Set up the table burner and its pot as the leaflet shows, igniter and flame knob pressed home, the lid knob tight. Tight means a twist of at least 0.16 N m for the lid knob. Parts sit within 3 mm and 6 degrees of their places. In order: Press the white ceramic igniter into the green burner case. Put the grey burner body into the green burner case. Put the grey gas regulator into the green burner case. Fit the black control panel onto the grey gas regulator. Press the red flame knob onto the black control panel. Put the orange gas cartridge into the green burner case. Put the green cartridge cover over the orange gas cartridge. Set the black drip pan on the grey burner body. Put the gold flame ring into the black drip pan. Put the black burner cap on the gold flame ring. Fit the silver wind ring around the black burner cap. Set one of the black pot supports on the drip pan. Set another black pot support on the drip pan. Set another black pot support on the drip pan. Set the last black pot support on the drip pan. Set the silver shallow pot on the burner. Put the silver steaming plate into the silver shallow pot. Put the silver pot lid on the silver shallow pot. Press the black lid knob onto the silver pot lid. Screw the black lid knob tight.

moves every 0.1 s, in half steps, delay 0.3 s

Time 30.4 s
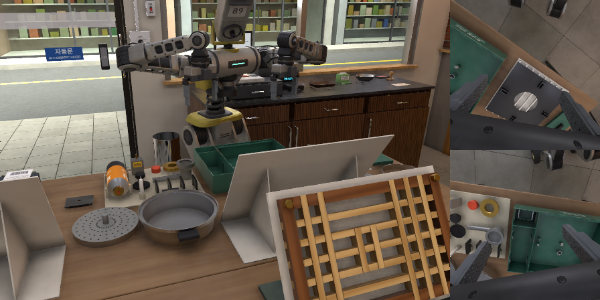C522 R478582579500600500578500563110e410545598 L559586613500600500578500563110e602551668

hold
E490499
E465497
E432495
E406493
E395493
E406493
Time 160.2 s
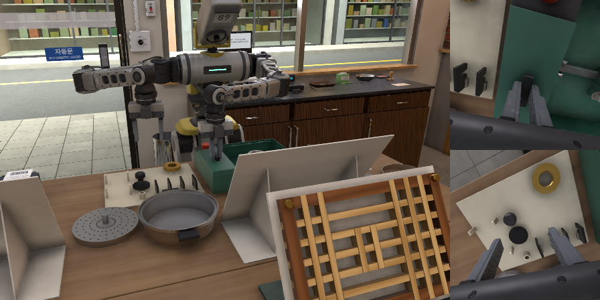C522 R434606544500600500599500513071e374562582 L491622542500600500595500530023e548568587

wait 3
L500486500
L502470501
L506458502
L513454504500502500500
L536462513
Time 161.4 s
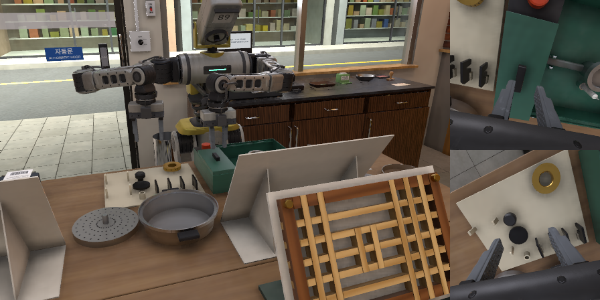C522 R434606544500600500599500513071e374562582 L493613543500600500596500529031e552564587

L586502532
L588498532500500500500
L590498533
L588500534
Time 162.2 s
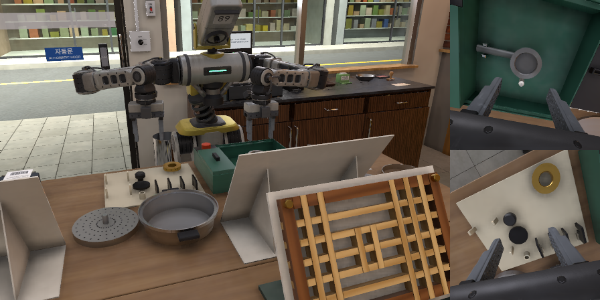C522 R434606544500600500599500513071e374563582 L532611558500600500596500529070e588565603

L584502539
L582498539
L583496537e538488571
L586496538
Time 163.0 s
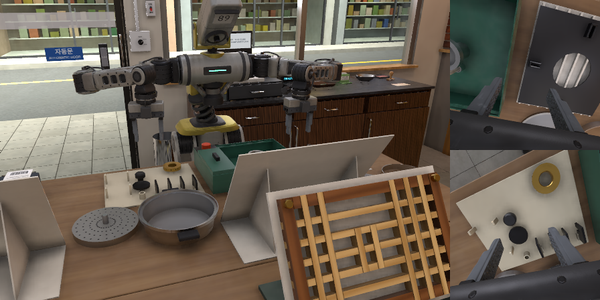C522 R434606544500600500599500513071e374563582 L567610573500600500596500529070e610564633

L572518525
L551536516
L532554510
L515562505
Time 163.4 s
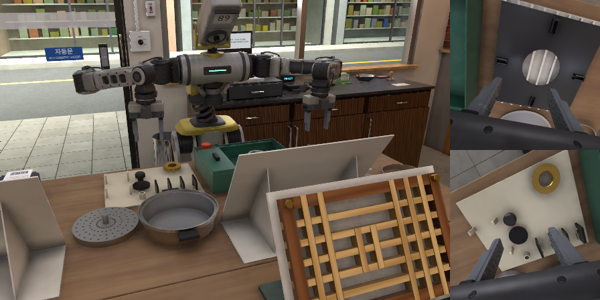C522 R434606544500600500599500513071e374563582 L586610582500600500596500529070e614564649

L504560501e499506502
L498546499
L500530500
L500514500
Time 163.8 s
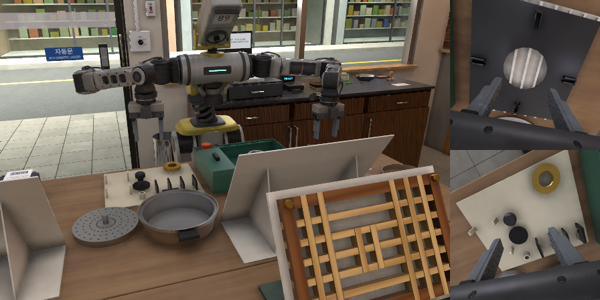C522 R434606544500600500599500513071e374563582 L596620585500600500596500529070e614566655

hold
hold
L500500500
L500506500
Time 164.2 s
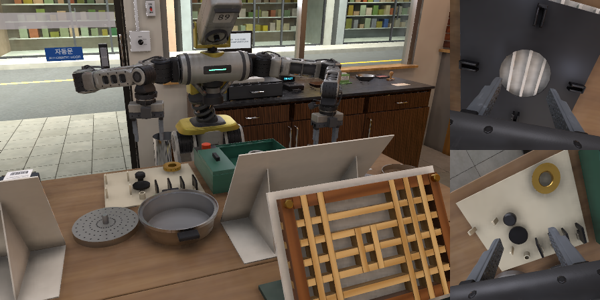C522 R434606544500600500599500513071e374562582 L596628585500600500596500529070e614567654

L500510500
L500512500
L500512500
L500512500
L500512500
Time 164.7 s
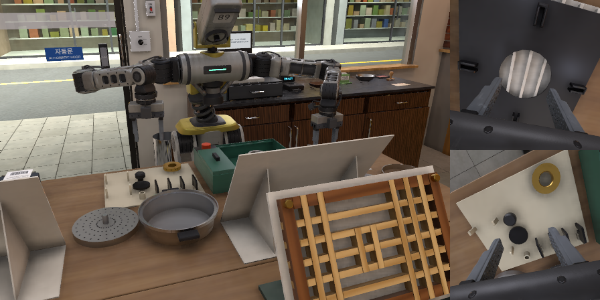C522 R434606544500600500599500513071e374562582 L596629585500600500596500529070e614567654

L500512500
L500512500
L500512500
L500512500
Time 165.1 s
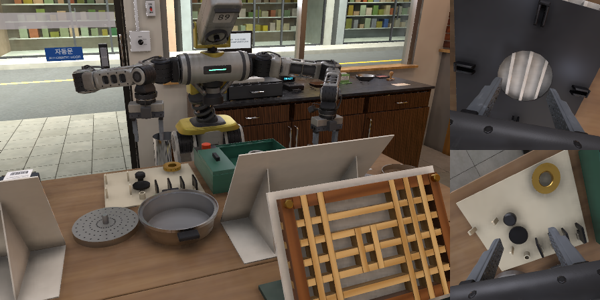C522 R434606544500600500599500513071e374562582 L596632585500600500596500529070e614568654

L500510500
L500510500
L500512500
L500512500
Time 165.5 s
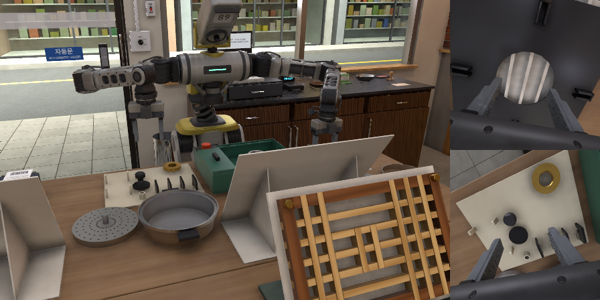C522 R434606544500600500599500513071e374562582 L596635585500600500596500529070e614569654

L500512500
L500510500500498500500
L500510500
L498510499
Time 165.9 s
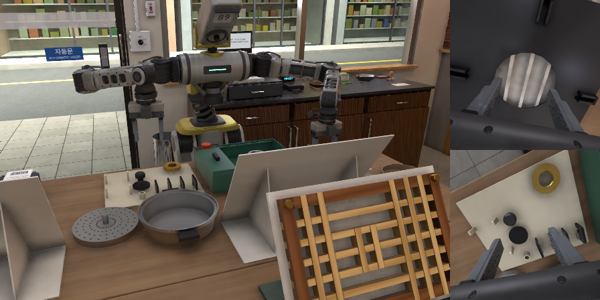C522 R434606544500600500599500513071e374562582 L596637585500600500596500529070e614570653

L497510501
L499510502
L499512502
L500512500
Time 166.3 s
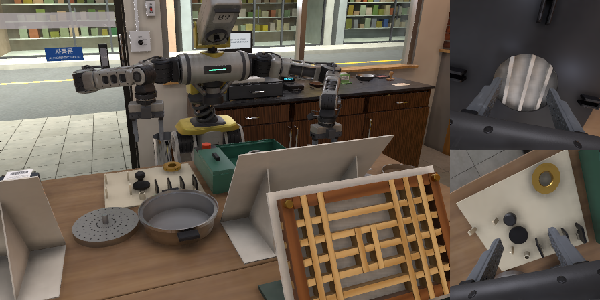C522 R434606544500600500599500513071e374562582 L596640585500600500595500530070e614570653

L500512500
L500508500
hold
hold
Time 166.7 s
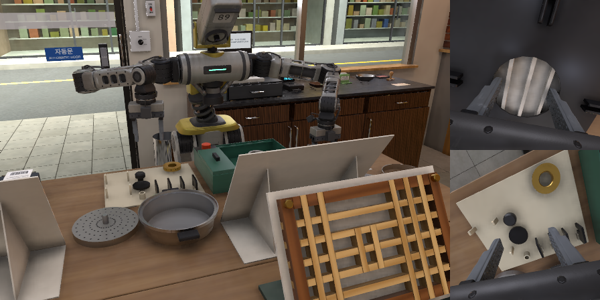C522 R434606544500600500599500513071e374562582 L596642585500600500595500530070e614571653

L500500500500500500507
hold
L500500500500500500504
hold
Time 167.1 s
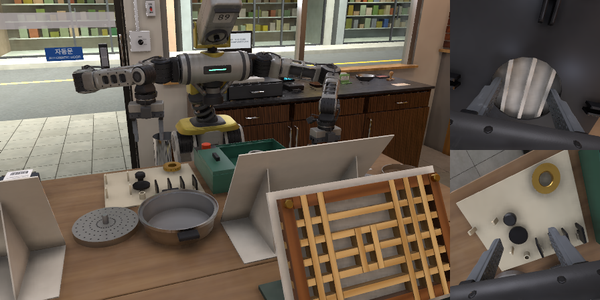C522 R434606544500600500599500513071e374562582 L596643585500600500595500530070e614571653

L500500500500500500506
hold
hold
hold
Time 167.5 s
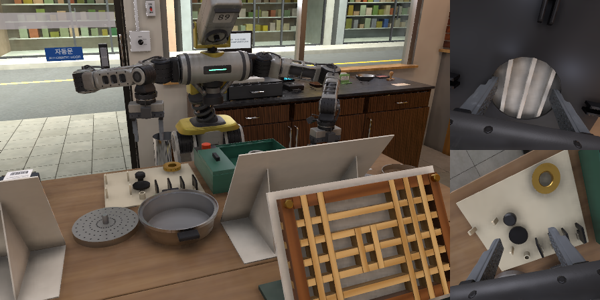C522 R434606544500600500599500513071e374562582 L596643585500600500595500530080e614571653

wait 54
L500500500500500500511
L500498500
L500496500
L500492500
L498488499
L499486497
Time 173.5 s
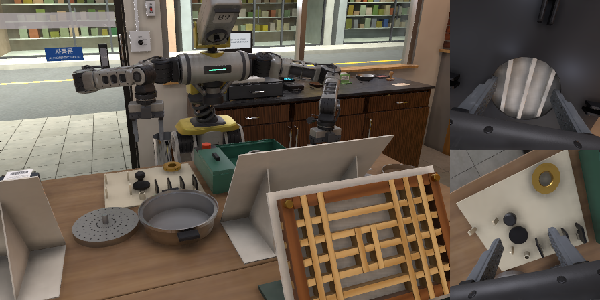C522 R434606544500600500599500513071e374562582 L596643585500600500595500530083e614571653

L501488498
L500490500
hold
L500496500
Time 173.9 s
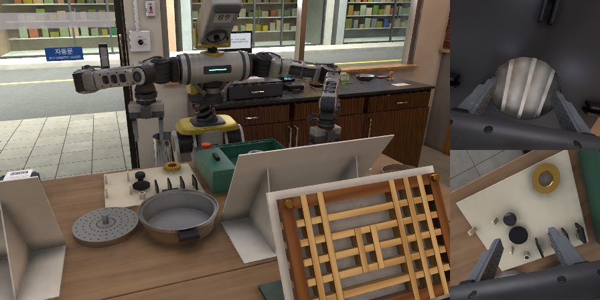C522 R434606544500600500599500513071e374562582 L596642585500600500595500530083e614571653

hold
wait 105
L499486502
L501474503
L502458501
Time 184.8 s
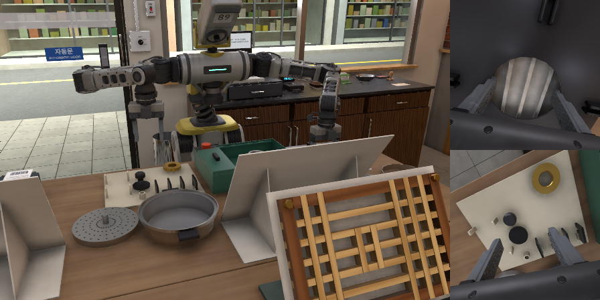C522 R434606544500600500599500513071e374562582 L596641585500600500595500530083e614571653

L501446503
L502436501
L501434503
L494438498
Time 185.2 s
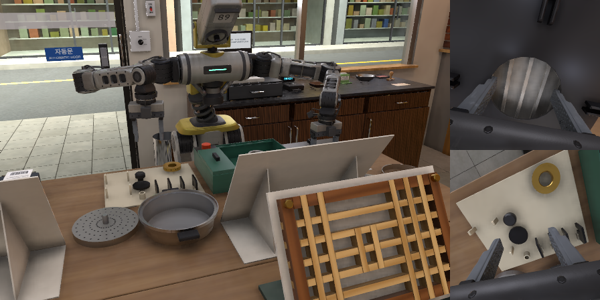C522 R434606544500600500599500513071e374562582 L596637585500600500595500530083e614569654

L484448497
L473462491
L464474487
L449486482e496494465
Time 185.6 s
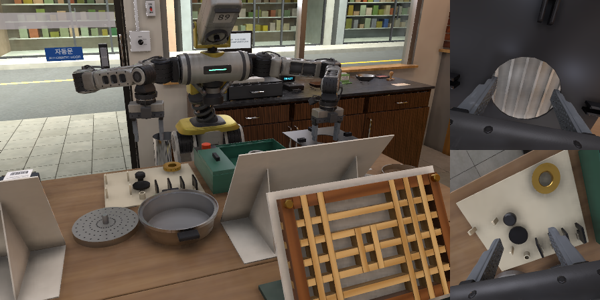C522 R434606544500600500599500513071e374562582 L596623586500600500595500530083e614566655

L440492479
L438494476
L440494479
L439496480
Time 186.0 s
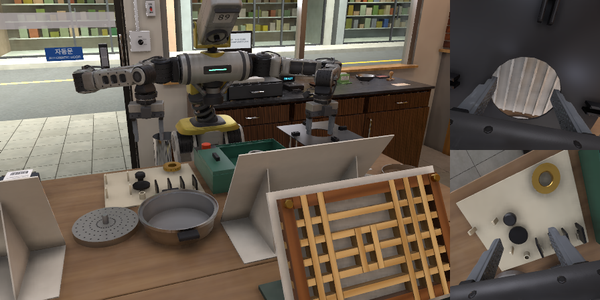C522 R434606544500600500599500513071e374562582 L588617583500600500595500530083e614565650

L435498481
L433498479
L431498478
L436498477e479498449
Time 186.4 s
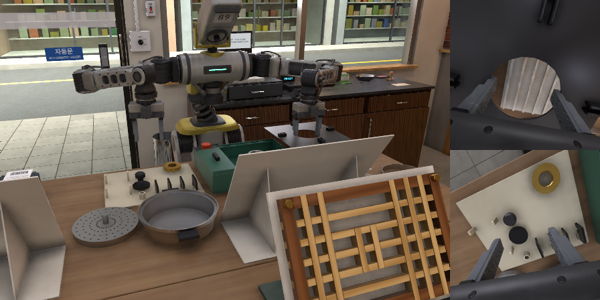C522 R434606544500600500599500513071e374562582 L574616578500600500595499530083e612566639

L440498477
L440496477
L439494480
L439494480
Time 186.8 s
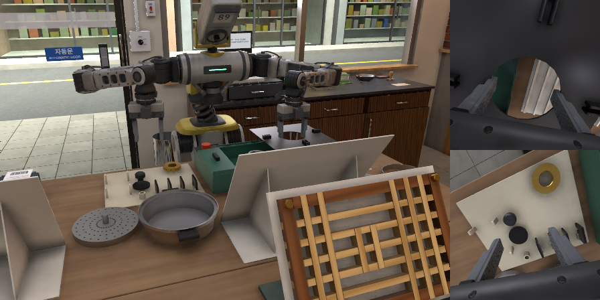C522 R434606544500600500599500513071e374562582 L560617573500600500595499530083e607567627

L438494478
L436498477
L434500477
L437504480
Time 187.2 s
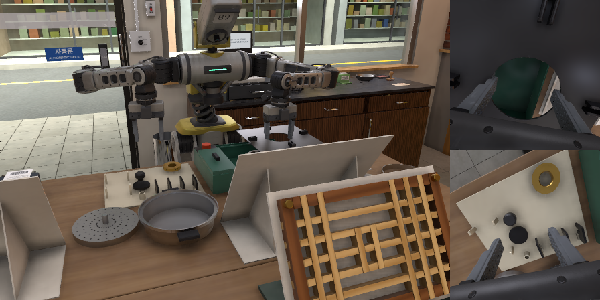C522 R434606544500600500599500513071e374562582 L547616569500600500595499530083e600568616

L447510483
L468516490e480502483
L484520497
L494520500497500501500
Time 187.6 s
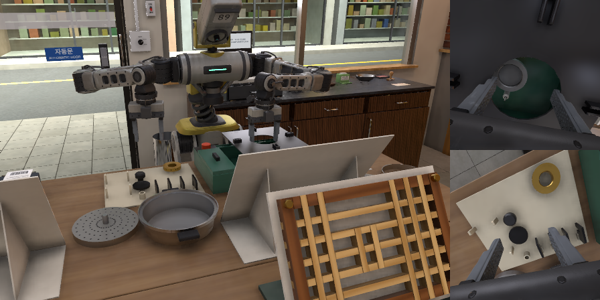C522 R434606544500600500599500513071e374562582 L532617564501600500595499530083e590569606

L497516501
L500508500
hold
hold
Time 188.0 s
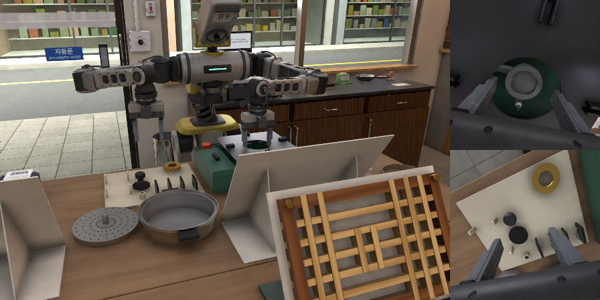C522 R434606544500600500599500513071e374562582 L528621562500600500595500530083e587570603

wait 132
L501498498
L501500498
L501502498
L501502496
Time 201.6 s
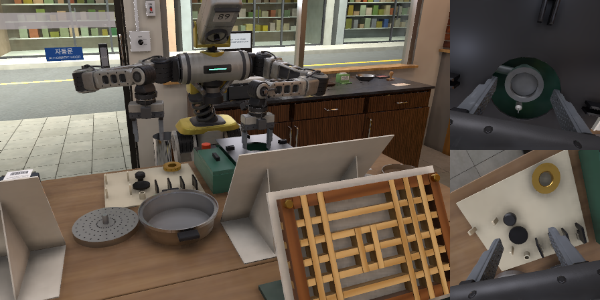C522 R434606544500600500599500513071e374562582 L528623562500600500595500530083e587571603

L501502496
L499504497
L499504497
L501504498
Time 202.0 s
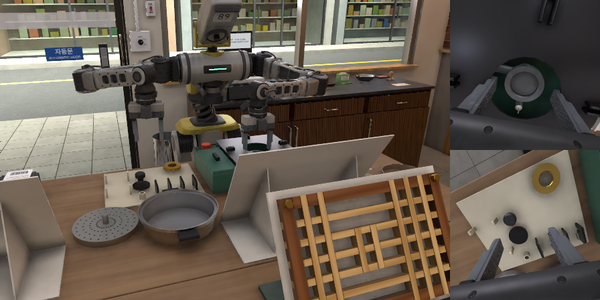C522 R434606544500600500599500513071e374562582 L528623562500600499595500530083e587571603

L500504500
L500504500
L500502500
L500502500500502500500
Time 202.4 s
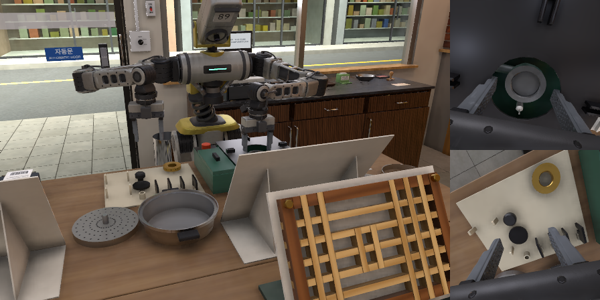C522 R434606544500600500599500513071e374562582 L528625561500600500595500530083e587572603

L499502502
L499500502500500500500
L500500500
L501502498
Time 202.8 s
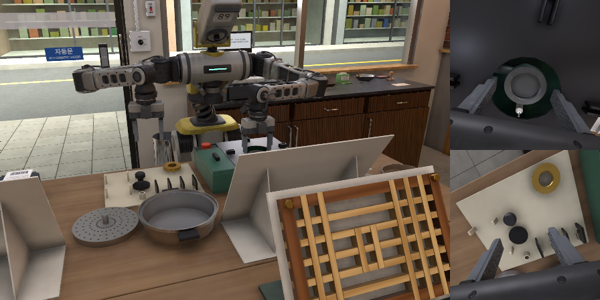C522 R434606544500600500599500513071e374562582 L528626561500600500595500530083e587573603

L500504500
L497504501
L497502501
L500502500
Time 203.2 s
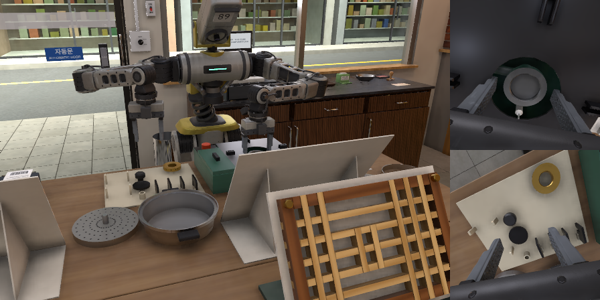C522 R434606544500600500599500513071e374562582 L528627561500600500595500530083e587573603

L502502501
L502504501
L500504500
L500504500
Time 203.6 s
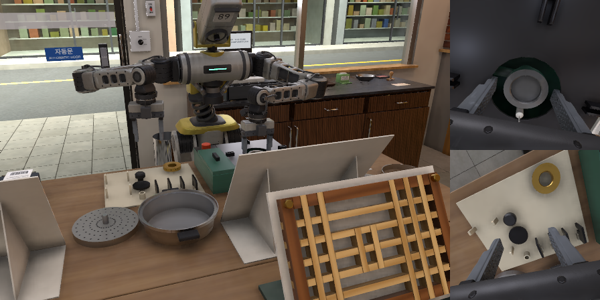C522 R434606544500600500599500513071e374562582 L528628561500600500595500530083e586574603

L500504500
L500506500
L503506499
L501504498
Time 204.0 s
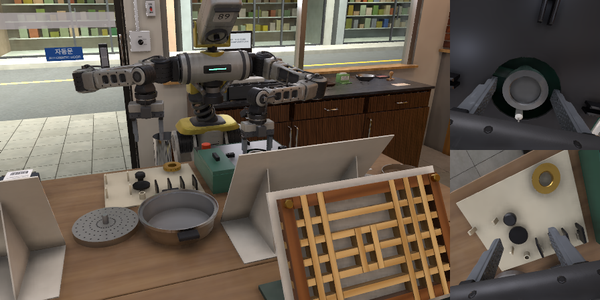C522 R434606544500600500599500513071e374562582 L528629561501600499595500530083e586574603

L501506498
L501508498
L500500500500500500500
L501500498
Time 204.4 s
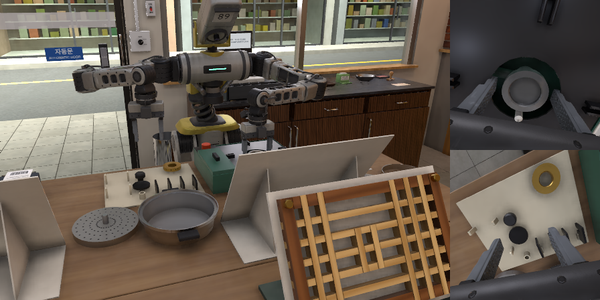C522 R434606544500600500599500513071e374562582 L528630561500600500595500530083e586575603

hold
hold
hold
hold
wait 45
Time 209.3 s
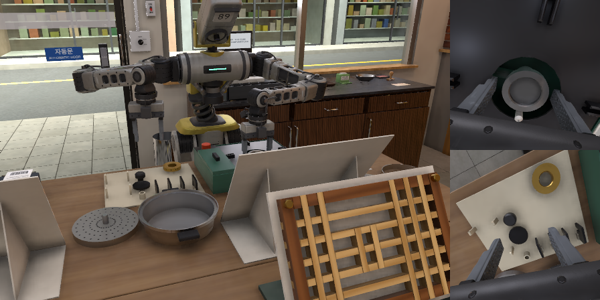C522 R434606544500600500599500513071e374562582 L528630561500600500595500530083e586575603

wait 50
L501500498497500501490
L500502500
hold
hold
hold
hold
hold
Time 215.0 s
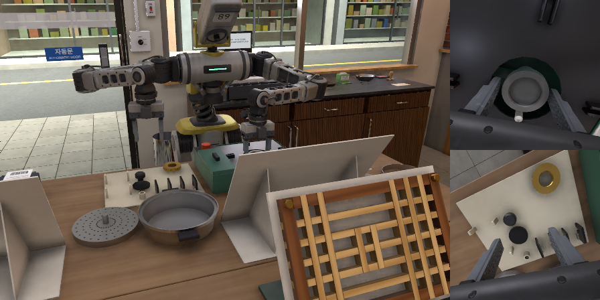C522 R434606544500600500599500513071e374562582 L528630561500600500595500530073e586575604

L500500500500500500504
hold
L500500500500500500497
hold
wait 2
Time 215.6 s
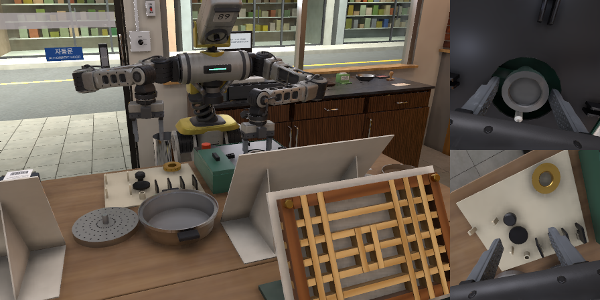C522 R434606544500600500599500513071e374562582 L528630561500600499595501530077e586575604

hold
R504502506500498500514 L500488500
R510504516500496500500 L498474499
R515506526500494500500 L499458502
R521508534500492500500 L501448503500502500500
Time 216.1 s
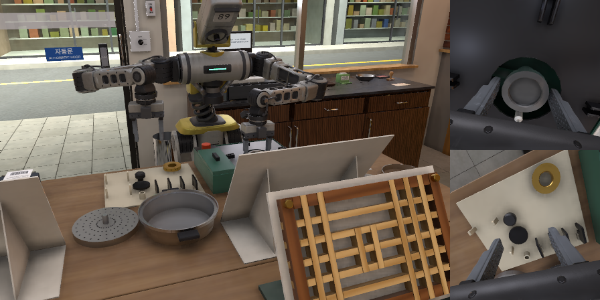C522 R434606544500600500599500513071e374562582 L528630561500600499595501530074e586575604

R527510540500490500500 L508444501
R531512541500490500500 L515446500
R532514544500490500500 L527456502
R530514543503490499500 L540468506
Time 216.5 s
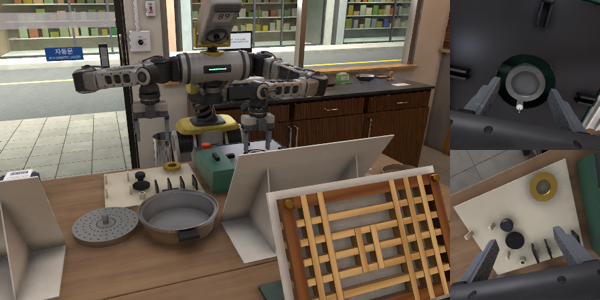C522 R437607548500600500599500516085e374562582 L528623562500600499595501530074e587571603

R528520538503488499500 L558482510
R523528533500490500500 L570492510
R519534527500494500500 L572496511
R513538519 L568498509500500500460e537492543
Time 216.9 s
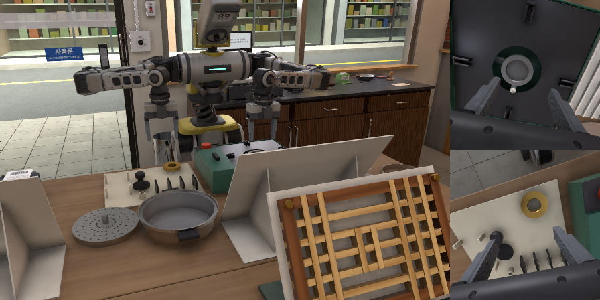C522 R444610558500600500597500525085e376563580 L533612562500600499596501529074e591567606

R507544511 L567498507500500500460
R505548504 L568496505500500500462
R504544499 L570494506
R501538498e502504501 L571496508
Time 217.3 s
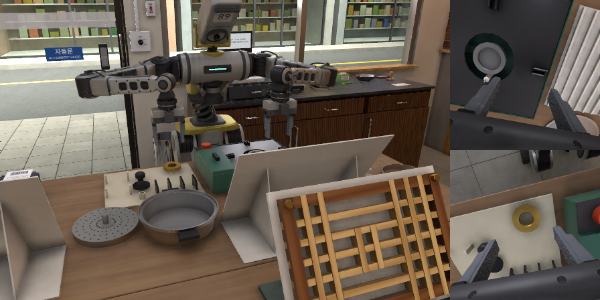C522 R448616564500600500595500530085e378566578 L547611564499600499596501529074e600566615

R498528499 L570498510
R500516500 L570500510
R499508502 L570500510
L572498511
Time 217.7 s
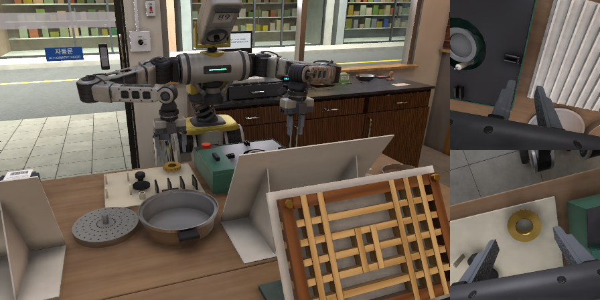C522 R449626565500600500596500530085e378569578 L562610566499600499596501529030e606565625

L572496511
L572494511
L570494510
L570496512
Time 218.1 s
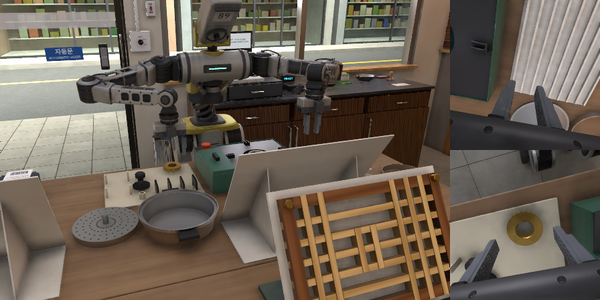C522 R449629565500600500595500530085e378569578 L577609568499600499596501529030e610564634

L572496512
L572496511
L568496509
L564496510
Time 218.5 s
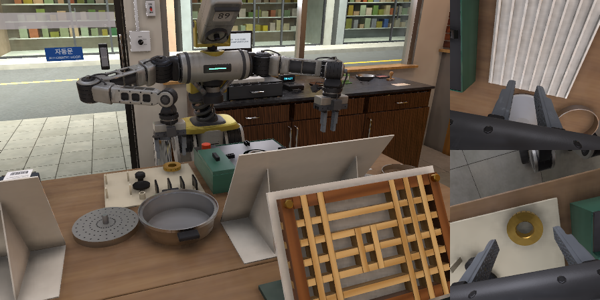C522 R449629565500600500595500530085e378569578 L595608570499600499596501529030e612563641

L558496510
L550498508
L534498505
L520500502
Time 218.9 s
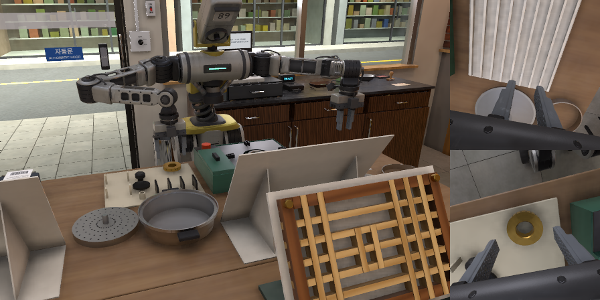C522 R449629565500600500595500530085e378569578 L610607573499600499596501529030e613563645

L510500501501500498500
hold
hold
hold
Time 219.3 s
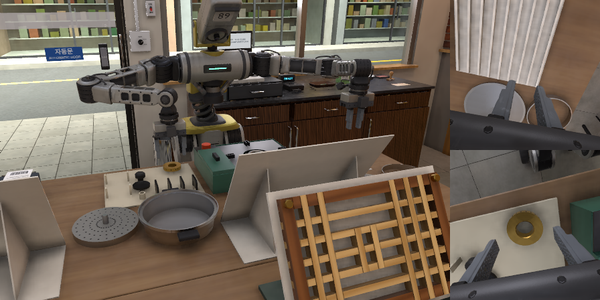C522 R449629565500600500596500530085e378569578 L618607574499600499596501529030e613563646

R500504500
R500508500
R502510501
R501510498
R498512499
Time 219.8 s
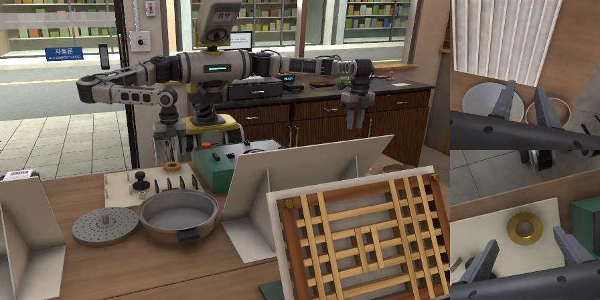C522 R449629565500600500595500530085e378569578 L619607574500600499596500529030e613563646

R498512499
R498512499
R500512500
R500512500
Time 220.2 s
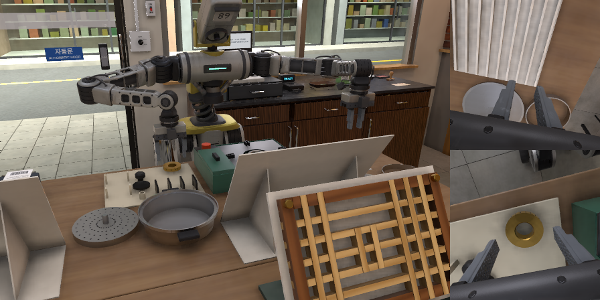C522 R449632565500600500595500530085e379570578 L619607574500600499596500529030e613563646

R500512500
R498510499
R500510500
R500512500
